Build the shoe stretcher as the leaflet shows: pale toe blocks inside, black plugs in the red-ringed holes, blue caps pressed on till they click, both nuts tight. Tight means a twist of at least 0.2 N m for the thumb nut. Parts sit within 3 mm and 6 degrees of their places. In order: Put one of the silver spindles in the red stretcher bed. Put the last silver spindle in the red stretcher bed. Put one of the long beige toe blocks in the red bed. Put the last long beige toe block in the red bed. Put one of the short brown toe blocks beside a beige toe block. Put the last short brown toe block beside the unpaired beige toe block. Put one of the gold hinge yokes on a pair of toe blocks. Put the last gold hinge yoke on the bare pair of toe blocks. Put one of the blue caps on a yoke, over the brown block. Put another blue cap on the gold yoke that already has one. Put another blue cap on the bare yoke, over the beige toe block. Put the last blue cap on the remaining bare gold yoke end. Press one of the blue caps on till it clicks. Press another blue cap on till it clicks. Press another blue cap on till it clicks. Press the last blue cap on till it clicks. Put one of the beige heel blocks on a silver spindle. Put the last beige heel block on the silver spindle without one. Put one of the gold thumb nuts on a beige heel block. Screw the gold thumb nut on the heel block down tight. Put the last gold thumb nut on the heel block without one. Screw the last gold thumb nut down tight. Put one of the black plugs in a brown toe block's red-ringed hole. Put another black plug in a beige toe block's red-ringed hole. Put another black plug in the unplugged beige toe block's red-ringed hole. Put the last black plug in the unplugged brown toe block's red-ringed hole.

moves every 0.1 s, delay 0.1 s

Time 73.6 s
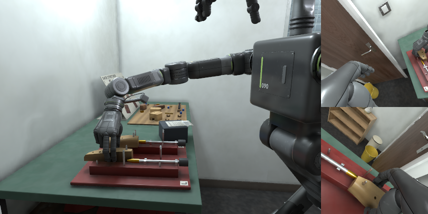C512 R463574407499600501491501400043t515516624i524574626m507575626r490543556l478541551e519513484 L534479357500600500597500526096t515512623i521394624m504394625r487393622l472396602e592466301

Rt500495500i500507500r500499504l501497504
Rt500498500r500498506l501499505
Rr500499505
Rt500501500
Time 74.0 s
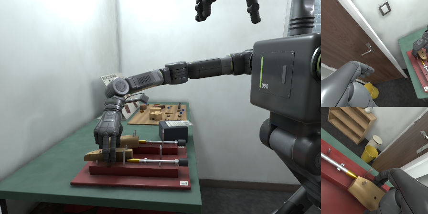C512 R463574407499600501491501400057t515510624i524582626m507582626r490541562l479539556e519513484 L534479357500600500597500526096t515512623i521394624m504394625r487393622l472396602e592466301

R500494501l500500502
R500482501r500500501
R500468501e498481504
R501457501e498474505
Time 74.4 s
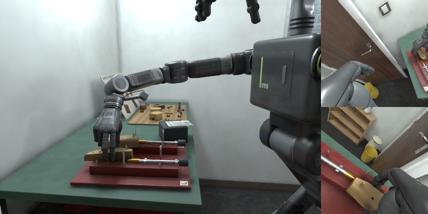C512 R463570407499600500491500400056t515511624i524582626m507582626r490540566l478539559e518512484 L534479357500600500597500526096t515512623i521394624m504394625r487393622l472396602e592466301

R501452501
R501450501
R501456501
R501465501
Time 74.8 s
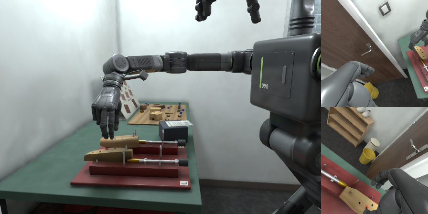C512 R463552407499600501491500400056t515511624i524582626m507582626r490540566l478539559e518502486 L534479357500600500597500526096t515512623i521394624m504394625r487393622l472396602e592466301

R501477501
R501489501
hold
hold
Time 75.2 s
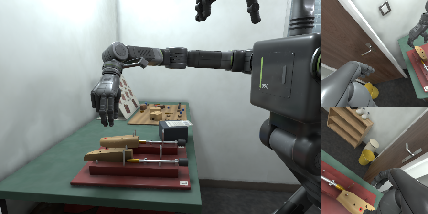C512 R463544407499600501491500400056t515511624i524582626m507582626r490540566l478539559e518498486 L534479357500600500597500526096t515512623i521394624m504394625r487393622l472396602e591466301

hold
hold
R501499502
R502499503
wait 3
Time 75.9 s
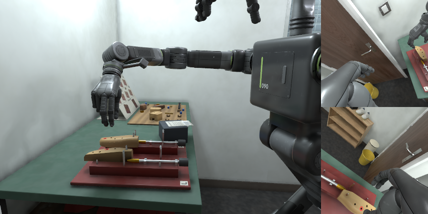C512 R463545408499600501491500400056t515511624i524582626m507582626r490540566l478539559e518498486 L534479357500600500597500526096t515512623i521394624m504394625r487393622l472396602e591466301

B500499503
B498495515
B496488533
B495482549
B494480557
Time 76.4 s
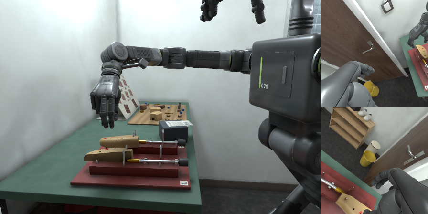C512 R465545403499600501496501400056t515511624i524582626m507582626r490540566l478539559e516498484 L537479355500600501595499530096t515512623i521394624m504394625r487393622l472396602e598466303

B494480557
B495483549
B496488535
B498495516
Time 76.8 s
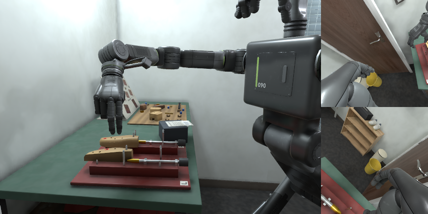C512 R471544389499600500512500401056t515511624i524582626m507582626r490540566l478539559e508498476 L551479353500600500589500545096t515512623i521394624m504394625r487393622l472396602e619466310

hold
hold
hold
hold
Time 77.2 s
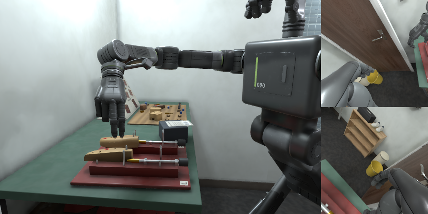C512 R473545385499600500515501401056t515511624i524582626m507582626r490540566l478539559e507498474 L553479352500600500588500548096t515512623i521394624m504394625r487393622l472396602e622466312

hold
hold
hold
hold
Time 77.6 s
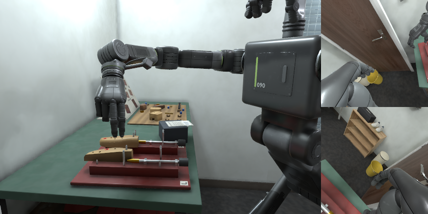C512 R473544386499600500515500401056t515511624i524582626m507582626r490540566l478539559e507498475 L553479352500600500588500547096t515512623i521394624m504394625r487393622l472396602e622466312

hold
R502499517500504500500
R504500533501509500500
R504501551501513500500
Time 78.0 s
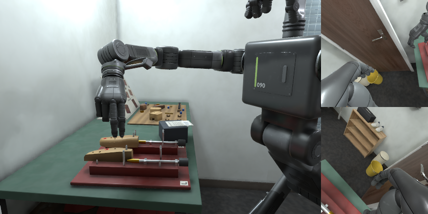C512 R473545387499600501514501401056t515511624i524582626m507582626r490540566l478539559e507497476 L553479352500600501588500547096t515512623i521394624m504394625r487393622l472396602e622466312

R506503557501514500500e503493564
R506504562501516500500e508490566
R507503560501516499500
R507503560501516499500
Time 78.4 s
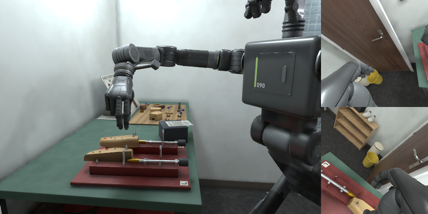C512 R474546408499600502494502400056t515511624i524582626m507582626r490540566l478539559e507495501 L553479353500600500588500547096t515512623i521394624m504394625r487393622l472396602e622466312

R507504560501515499500
R506504560502515499500e523497553
R506503560502516499500e526497550
R506503560502516499500e529500548
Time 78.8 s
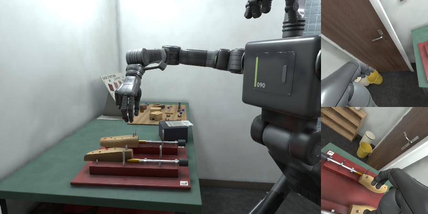C512 R477548432500600503473503404056t515511624i524582626m507582626r490540566l478539559e515493524 L553479353500600500588500547096t515512623i521394624m504394625r487393622l472396602e622466311

R507503560501516499500e531503546
R507504560501516499500
R506503560502516499500
R506504560502516499500
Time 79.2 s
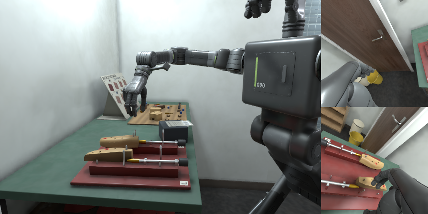C512 R479549455502600504452504412056t515511624i524582626m507582626r490540566l478539559e527494542 L553479353500600500588500547096t515512623i521394624m504394625r487393622l472396602e622466312

R506503559501515499500
R506504559501515499500
R506504559502516499500
R506504559502516498500
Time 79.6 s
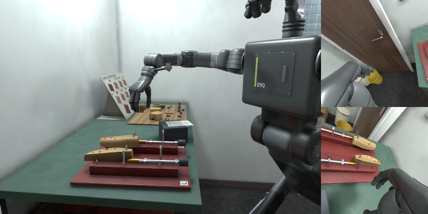C512 R481551479504600505435506425056t515511624i524582626m507582626r490540566l478539559e543499556 L553479353500600500588500547096t515512623i521394624m504394625r487393622l472396602e622466312

R506503559501516498500
R505503559501516499500
R505503559501516499500e538511512
R506504560501516499500e536512510
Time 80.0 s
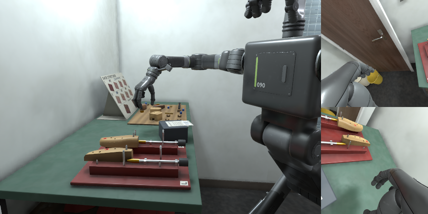C512 R483553503507600505420508441056t515511624i524582626m507582626r490540566l478539559e559503565 L554479353500600500588500547096t515512623i521394624m504394625r487393622l472396602e622466312

R506504559501515498500e533511508
R505504559501515498500e529508506
R505504559501516499500e526507504
R505504558501516499500e523506503
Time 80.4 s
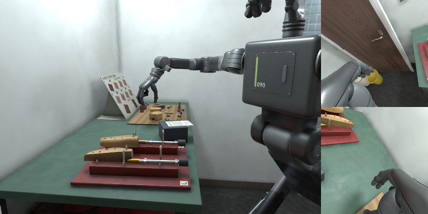C512 R485555527510599504409510459056t515511624i524582626m507582626r490540566l478539559e572507568 L554479353500600500588500547096t515512623i521394624m504394625r487393622l472396602e622466312

R505503558501516499500e520505502
R505503559501516498500e515505501
R505503559501516498500
R505503559501516499500
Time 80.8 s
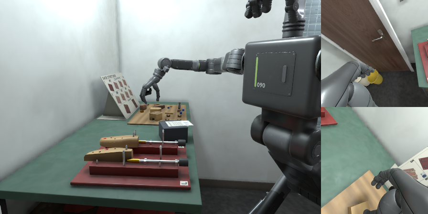C512 R487556551512599502403512480056t515511624i524582626m507582626r490540566l478539559e581509569 L554479353500600500588500547096t515512623i521394624m504394625r487393622l472396602e622466312

R506504558501516499500
R506504559501516499500
R505503559500516499500e497501500
R505503558500515499500e493501500
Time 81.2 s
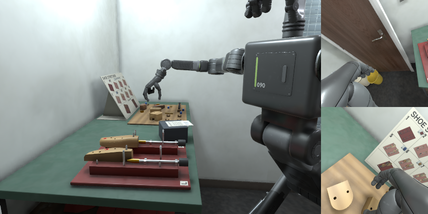C512 R489558575514599499401514502056t515511624i524582626m507582626r490540566l478539559e584509570 L554479353500600500588500547096t515512623i521394624m504394625r487393622l472396602e622466312

R505503558501515498500e491499499
R505504558501516498500e485498499
R504506558501516499500
R504512556500515499500
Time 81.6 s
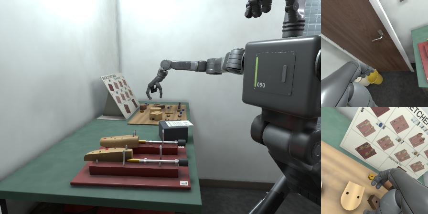C512 R492560599516599495404516523056t515511624i524582626m507582626r490540566l478539559e580509569 L554479353500600500588500547096t515512623i521394624m504394625r487393622l472396602e622466311

R504519551500514499500
R502524536501510499500
R500524520502506500500
R499515508
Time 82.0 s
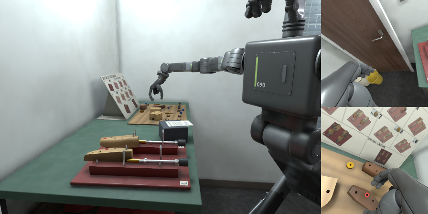C512 R493567618516598491410518540056t515511624i524582626m507582626r490540566l478539559e569508568 L554479353500600500588500547096t515512623i521394624m504394625r487393622l472396602e622466311

R500505502
hold
hold
hold
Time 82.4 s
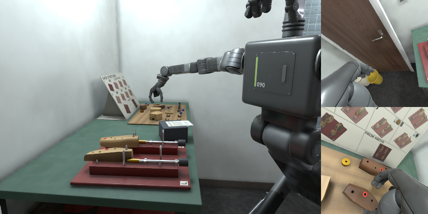C512 R493571621515598492411517542056t515511624i524582626m507582626r490540566l478539559e567508567 L554479353500600500588500547096t515512623i521394624m504394625r487393622l472396602e622466311

hold
hold
R499499496
R499498496
R499498496
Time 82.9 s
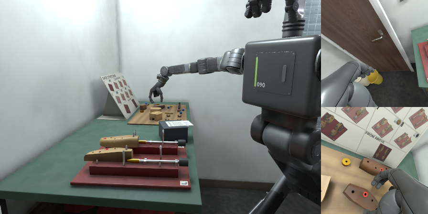C512 R493572620515598492411517542056t515511624i524582626m507582626r490540566l478539559e568508567 L554479353500600500588500547096t515512623i521394624m504394625r487393622l472396602e622466311

hold
hold
hold
R501510499
R502520499500500499500
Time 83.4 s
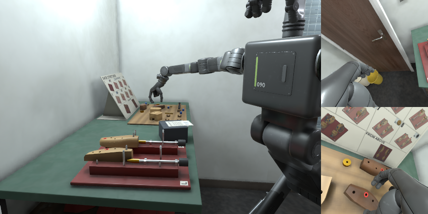C512 R493571620515599492411517542056t515511624i524582626m507582626r490540566l478539559e568508567 L554479353500600500588500547096t515512623i521394624m504394625r487393622l472396602e622466311

R502523499
R501518499
R500509499
hold
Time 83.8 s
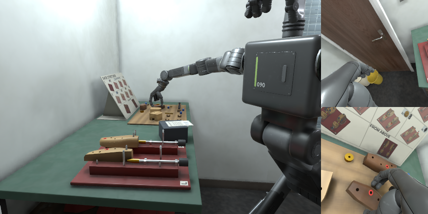C512 R494580620516598492411518542056t515511624i524582626m507582626r490540566l478539559e566509567 L554479353500600500588500547096t515512623i521394624m504394625r487393622l472396602e622466311

hold
hold
hold
Rt500505500i499495500m499494500
hold
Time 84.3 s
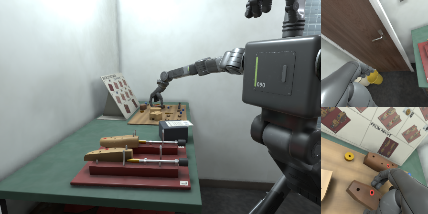C512 R494580620516598492411518542056t515511624i524582626m507582626r490540566l478539559e565509567 L554479353500600500588500547096t515512623i521394624m504394625r487393622l472396602e622466311

Rt500505500i500495500m499494500
Rt500504500i500495500m500494500
Rt500504500i500495500m500494500
Rt500504500i500494500m500499499
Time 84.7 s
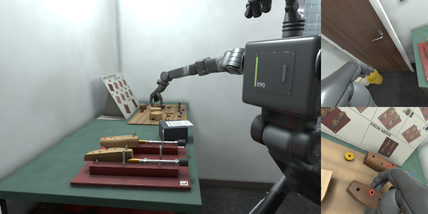C512 R494580620516598492411518542043t515517625i524576626m506575626r490540566l478539559e565509567 L554479353500600500588500547096t515512623i521394624m504394625r487393622l472396602e622466311

Rt500500499i500499500m500498499
Rt501515497i499493498m500492497r500500499
Rt502529493i499486497m500485496r500500497l501500498
Rt504539488i498481495m499481493
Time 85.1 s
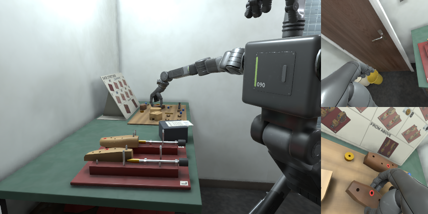C512 R494580620516598492411518542040t515518624i524573625m506573625r490540565l478539559e565509567 L554479353500600500588500547096t515512623i521394624m504394625r487393622l472396602e622466311

Rr500500497l501501497
Rt503538487i498480495m499480493r500500497
R500496498l501500498
R500493498r500500497l500500498
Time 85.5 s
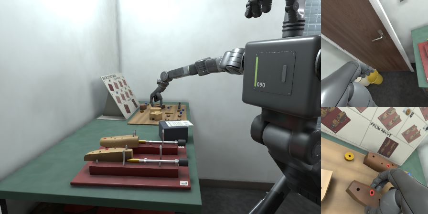C512 R494580620516598492411518542038t515519624i524573625m506572625r490540561l479540556e565509567 L554479353500600500588500547096t515512623i521394624m504394625r487393622l472396602e622466311

R500484498
R500471498r500501497l500500498
R499457497
R499447494500499500500r500501498l500501498
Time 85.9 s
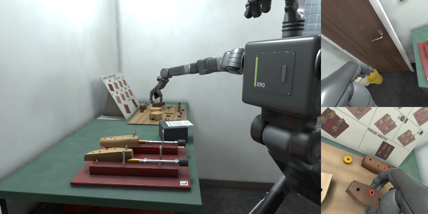C512 R494573620516598492411518542038t515520624i524573626m506572625r490541559l479540553e568508567 L554479353500600500588500547096t515512623i521394624m504394625r487393622l472396602e622466311

R497447483500496500500
R496455469500492500500e517500503
R493468454500489500500r499501499l500501499e518504503
R492482446500487500500
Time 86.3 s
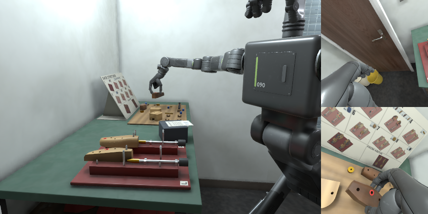C512 R493554612516599494408517536038t515520624i524573626m506572625r490541557l478541552e573506569 L554479353500600500588500547096t515512623i521394624m504394625r487393622l472396602e622466311

R491493441500486500500
R491498439499485500500
R490500437499484500500
R491501438499485500500e500502500
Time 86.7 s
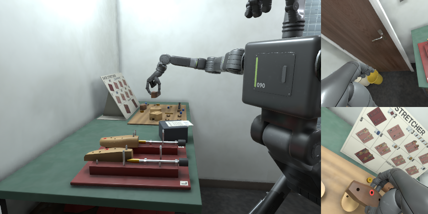C512 R490551590516599497403517518038t515520624i524573626m506572625r490542556l478542551e580507570 L554479353500600500588500547096t515512623i521394624m504394625r487393622l472396602e622466311

R491501438499485500500e497502500
R491500438499485500500e494501499
R490499438499485500500e490499499
R491499440499485500500e488496499
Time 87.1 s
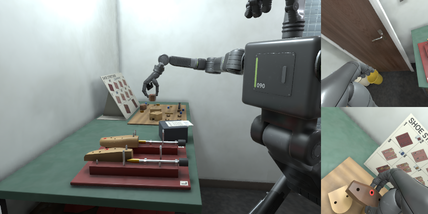C512 R486552566516599501401516498038t515520624i524573626m506572625r490542556l478542551e580508570 L554479353500600500588500547096t515512623i521394624m504394625r487393622l472396602e622467312

R491500439499485500500e484497498
R491500440499485500500
R491500440499485500500
R492500439499485500500
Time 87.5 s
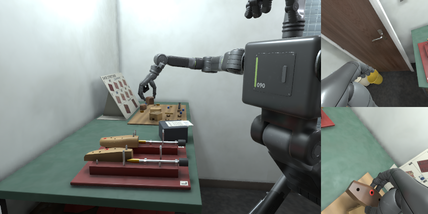C512 R483552543516599503404516478038t515520624i524573626m506572625r490542556l478542551e574507569 L554479353500600500588500547096t515512623i521394624m504394625r487393622l472396602e622467312

R492499439500485500500
R491499440500486500500
R491499440499486500500
R491499439499485500500
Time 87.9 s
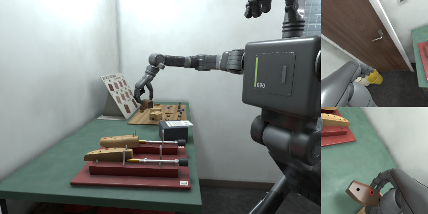C512 R480552519515599506410516459038t515520624i524573626m506572625r490542556l478542551e563504566 L554479353500600500588500547096t515512623i521394624m504394625r487393622l472396602e622466312

R492499440499485500500
R492499440499485501500
R492500440499485501500e462491479
R492500440500485500500e460489475
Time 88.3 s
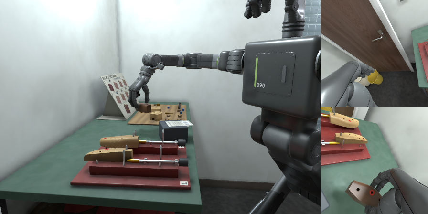C512 R477552496513599508421516441038t515520624i524573626m506572625r490542556l478542551e549501560 L553479353500600500588500547096t515512623i521394624m504394625r487393622l472396602e622466312

R492499440500485500500t505537487i497479494m500480493r500501499e460489472
R492499440499486500500e462491469
R492499441499486501500
R492498441499485501500
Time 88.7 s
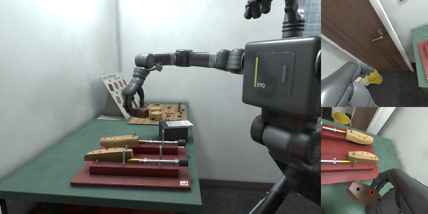C512 R474553472512599510434516426038t516519624i524573626m506572626r490543556l478542551e533497549 L553479353500600500588500547096t515512623i521394624m504394625r487393622l472396602e622466311

R492499441500485500500
R493500441499485500500
R493499440499485500500
R493500440499485501500e474498451
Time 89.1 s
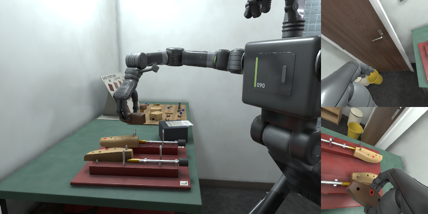C512 R470553449510599512451515414038t516519624i523573626m506572626r490543556l478542551e519495532 L553479353500600500588500547096t515512623i521394624m504394625r487393622l472396602e622466312

R492499440499486501500t502538487
R493499441499486500500
R493499442499486500500
R493499441499485500500
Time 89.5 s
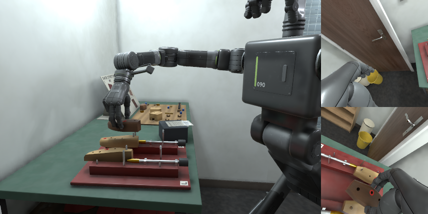C512 R467553426507599513469515406038t515519624i523573626m506572626r490543556l478542551e510496512 L553479352500600500588500547096t515512623i521394624m504394625r487393622l472396602e622466311

R493500442499485501500
R493502443499485501500e496507433
R494505451499488501500
R496510464500491500500
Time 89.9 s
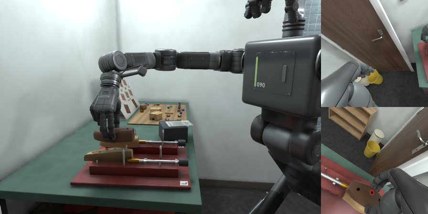C512 R464554402505599513489514402038t515519624i523573626m506572626r490543556l478542551e506499487 L553479352500600500588500547096t515512623i521394624m504394625r487393622l472396602e622466311

R498510481500495500500
R499506493
hold
hold
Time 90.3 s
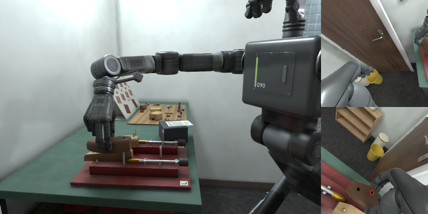C512 R463558394504599514495514401038t515519624i523573626m506572626r490543556l478542551e508503472 L553479352500600500588500547096t515512623i521394624m504394625r487393622l472396602e622466312

hold
hold
hold
R501498502
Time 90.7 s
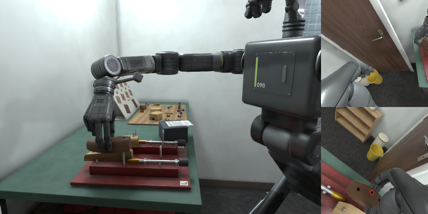C512 R463558395504599514495514401038t515519624i523573626m506572626r490543556l478542551e508503472 L553479352500600500588500547096t515512623i521394624m504394625r487393622l472396602e622466312

R501498504
hold
hold
hold
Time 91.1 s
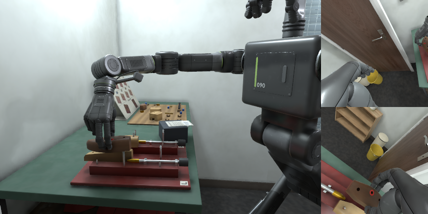C512 R463558395504599514495514401038t515519624i523573626m506572626r490543556l478542551e507503473 L553479352500600500588500547096t515512623i521394624m504394625r487393622l472396602e622466312

hold
R500498501500500501500
R499497501500499502500
R499498501
R499500501
R500501501
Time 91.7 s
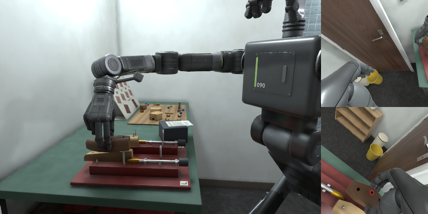C512 R463557395502599514495514401038t515519624i523573626m506572626r490543556l478542551e507502473 L553479352500600500588500547096t515512623i521394624m504394625r487393622l472396602e622466312

R501502501
R501502501
R501502502
R500502502
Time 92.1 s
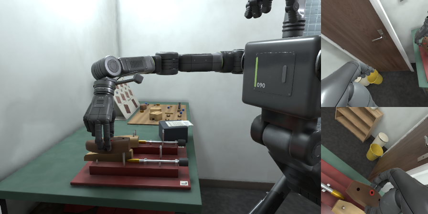C512 R463559395502599514495514401038t515519624i523573626m506572626r490543556l478542551e508503473 L553479352500600500588500547096t515512623i521394624m504394625r487393622l472396602e622466312

R501503501
R501505501
R501505501
R501506501
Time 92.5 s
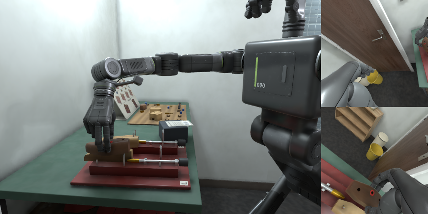C512 R462560395502599514495514401038t514520624i523573625m506572626r490543556l478542551e508504473 L553479352500600500588500547096t515512623i521394624m504394625r487393622l472396602e622466312

R502507501
R502508502
R501498501
R502495501500500500500
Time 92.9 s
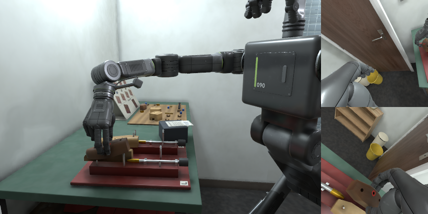C512 R462562395502599514495514401038t512520624i523572625m506573626r490543556l478542551e508505473 L553479352500600500588500547096t515512623i521394624m504394625r487393622l472396602e622466312

hold
hold
hold
hold
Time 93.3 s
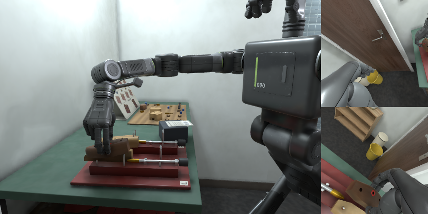C512 R462561395502599514495514401038t513520624i523572625m506573626r490543556l478542551e508505473 L553479352500600500588500547096t515512623i521394624m504394625r487393622l472396602e622466312

R503493502500500504500t507537487
R504487502500501507500
R505484502500501511500
R504488502500501511500
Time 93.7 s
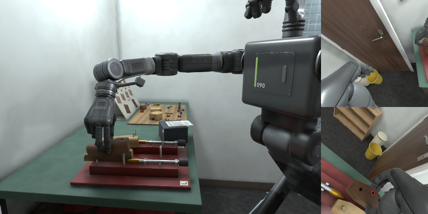C512 R463560395497599514494514401038t515519624i523572625m506572626r490543556l478542551e507503476 L553479352500600500588500547096t515512623i521394624m504394625r487393622l472396602e622466312

R503493502500500508500
R501497501
hold
hold
